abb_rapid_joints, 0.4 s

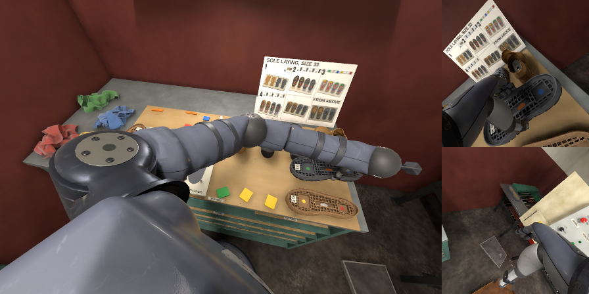R joints 74 91 -49 127 73 -91 57, 423 -422 364, 0 0 -100, 91 -42 0, 96, tips 15 -12 123, 21 106 124, 4 106 125, -13 107 122, -28 104 102. L joints 66 1 -79 72 27 -98 98, 601 -27 116, 0 0 -100, -84 -55 0, 72, tips 16 -4 125, 21 -90 126, 4 -92 126, -12 -92 122, -27 -84 111. Torso joints 800. Base. Head 45 53. Camera 103 52 642, 42 42 -80, 70 -71 0
T_ROB_R: MoveAbsJ [74.1,91.2,-49.2,126.7,73.1,-90.7,57.5], vmax, fine, tool0;
T_ROB_R: g_MoveTo 96.0;
T_ROB_R: Set_thumb [15.0,-12.0,123.1];
T_ROB_R: Set_index [21.1,105.7,124.2];
T_ROB_R: Set_middle [4.0,106.2,125.3];
T_ROB_R: Set_ring [-12.5,106.7,121.6];
T_ROB_R: Set_little [-28.1,104.4,102.2];
T_ROB_L: MoveAbsJ [66.0,0.8,-78.8,71.8,27.4,-98.4,98.0], vmax, fine, tool0;
T_ROB_L: g_MoveTo 72.0;
T_ROB_L: Set_thumb [16.0,-4.3,124.8];
T_ROB_L: Set_index [20.9,-90.2,125.6];
T_ROB_L: Set_middle [3.7,-92.4,125.6];
T_ROB_L: Set_ring [-12.2,-92.5,121.9];
T_ROB_L: Set_little [-26.7,-83.9,110.6];
Set_torso [799.6];
Set_base [0.0,0.0,0.0];
Set_head [44.7,53.4];

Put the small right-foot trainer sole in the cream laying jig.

T_ROB_R: MoveAbsJ [74.1,91.1,-49.1,126.8,73.0,-91.0,57.6], vmax, fine, tool0;
T_ROB_R: Set_thumb [14.9,-11.9,123.1];
T_ROB_L: MoveAbsJ [73.0,6.3,-74.0,80.6,33.3,-104.5,91.6], vmax, fine, tool0;
T_ROB_L: g_MoveTo 57.1;
T_ROB_L: Set_thumb [16.0,-40.3,119.8];
T_ROB_L: Set_index [20.3,-67.7,124.5];
T_ROB_L: Set_middle [4.1,-79.9,124.4];
T_ROB_L: Set_ring [-12.2,-89.4,121.9];
T_ROB_L: Set_little [-27.6,-87.5,109.5];
